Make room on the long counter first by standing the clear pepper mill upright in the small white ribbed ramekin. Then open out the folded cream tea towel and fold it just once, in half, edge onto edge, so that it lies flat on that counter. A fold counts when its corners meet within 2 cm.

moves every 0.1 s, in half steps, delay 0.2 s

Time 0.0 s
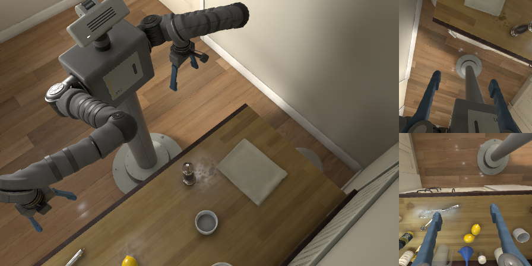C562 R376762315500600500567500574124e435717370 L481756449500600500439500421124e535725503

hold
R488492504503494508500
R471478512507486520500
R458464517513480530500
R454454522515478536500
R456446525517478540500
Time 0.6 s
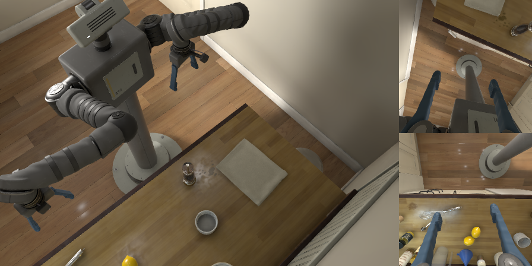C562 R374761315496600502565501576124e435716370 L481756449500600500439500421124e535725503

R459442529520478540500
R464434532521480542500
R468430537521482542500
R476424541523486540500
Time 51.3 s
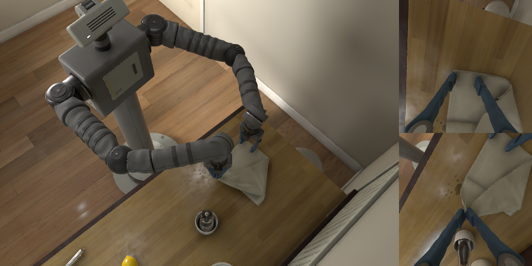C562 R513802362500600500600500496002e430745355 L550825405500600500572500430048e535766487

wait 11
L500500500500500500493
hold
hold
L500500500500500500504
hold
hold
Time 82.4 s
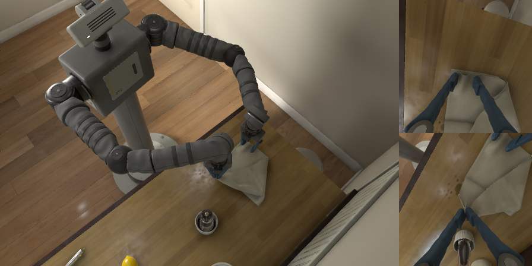C562 R513802362500600500600500496002e430745355 L551825404500600500572500430039e534766486

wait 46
L500500500500500500496
hold
hold
hold
hold
hold
hold
hold
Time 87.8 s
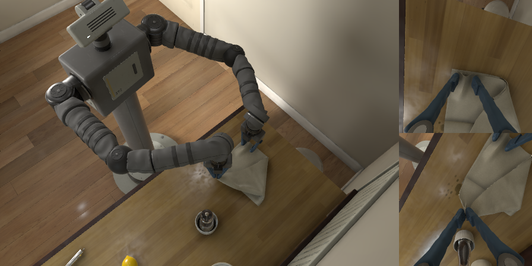C562 R513802362500600500600500496002e430745355 L551825404500600500572500430034e534766486

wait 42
L500502500500500500496
hold
hold
hold
hold
hold
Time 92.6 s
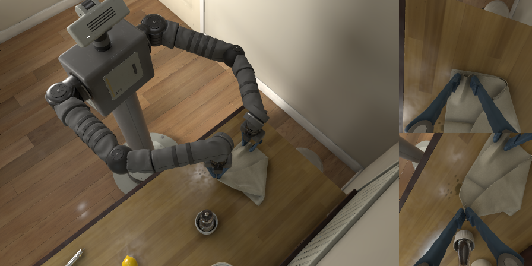C562 R513802362500600500600500496002e430745355 L551825404500600500572500430026e534766486

hold
hold
hold
hold
hold
hold
hold
hold
hold
hold
hold
hold
hold
hold
hold
hold
hold
hold
hold
hold
hold
hold
hold
hold
hold
hold
hold
hold
hold
hold
hold
hold
hold
hold
hold
hold
hold
hold
hold
hold
hold
hold
hold
hold
L500500500500500500496
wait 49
L500500500501500502496
hold
L500502500
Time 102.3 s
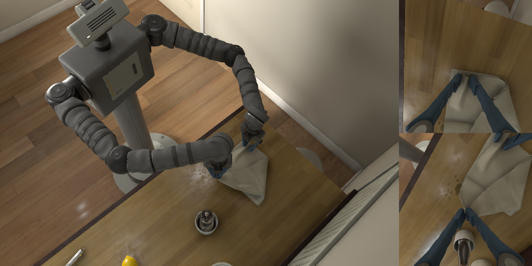C562 R513802362500600500600500496002e430745355 L551825404500600500572500430022e534766486

hold
hold
hold
L500500500
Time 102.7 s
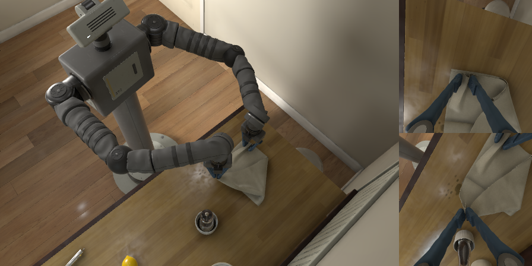C562 R513802362500600500600500496002e430745355 L551825404500600500572500430018e534766485

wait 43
L500500500500500500491
hold
L500502500
hold
hold
hold
hold
hold
hold
hold
hold
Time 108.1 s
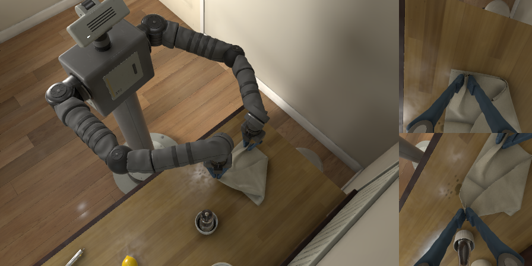C562 R513802362500600500600500496002e430745355 L551826404500600500572500430008e534766485

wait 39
L500500500500500500495
hold
hold
hold
hold
hold
hold
hold
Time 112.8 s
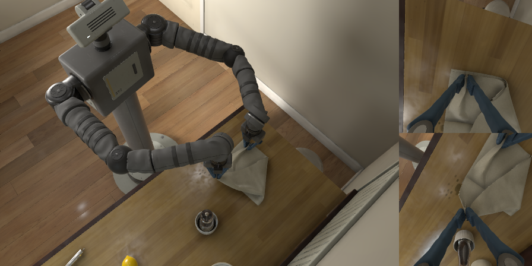C562 R513802362500600500600500496002e430745355 L551826404500600500572500430003e534766485

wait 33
L503474498e500492497
L506448495
L508426491
L507424492
L505444494
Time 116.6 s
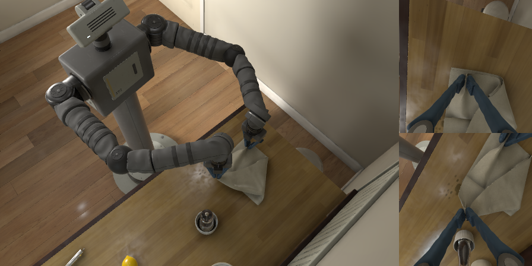C562 R513802362500600500600500496002e430745355 L552821404500600500572500430003e534765485

hold
hold
hold
hold
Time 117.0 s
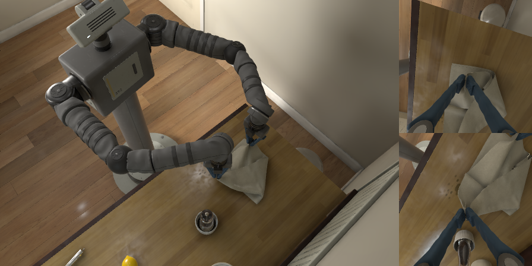C562 R513802362500600500600500496002e430745355 L552812403500600500572500430003e535758483

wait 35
R492482503499516498500 L501474512499504498500
R483466508498532497500e484494485 L502448523496506498500
R477450510496544495500e477490480 L505424534495508496500
R474448512496548495500 L506420535495508496500
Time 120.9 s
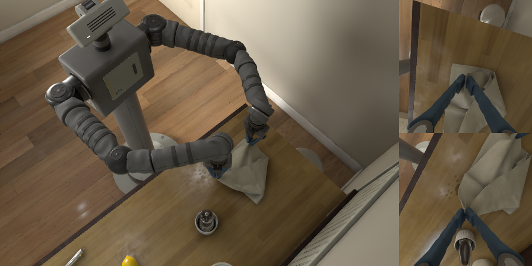C562 R512801362500600500600500492002e430745354 L552810403500600500571500430003e535758484

R476448511496548495500 L505420534496508495500
R474448512496548495500 L505420534496508495500
R474444515498548494500 L502418536496508495500e506460535
R473440518498548494500 L501418537496508498500
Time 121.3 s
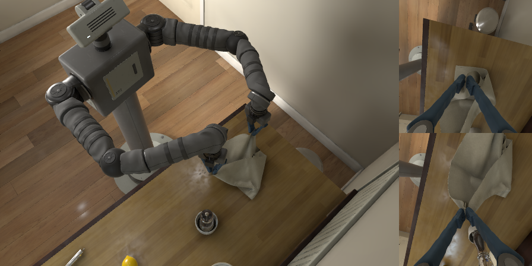C562 R508792364503600497594496465002e426742351 L553797409503600497568495427003e537751491

R473436520497546492500 L498418537494506495500
R471432524496546488500 L495416539491504492500
R469426528494544485500 L491416542487502490500
R468422531494544482500 L487416542487500490500
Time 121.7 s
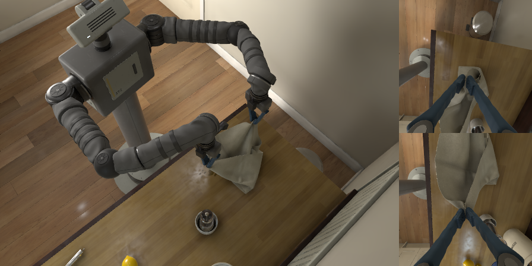C562 R504783366506600494582492443002e422738349 L554785414505600494565492424003e538744497

R468418534493544480500 L485416544486500488500
R466416535493544480500e476448498 L484416545486500488500
R465414536493544480500e475432504 L483414543486500488500
R466414538493542480500e479428508 L484414545486500488500
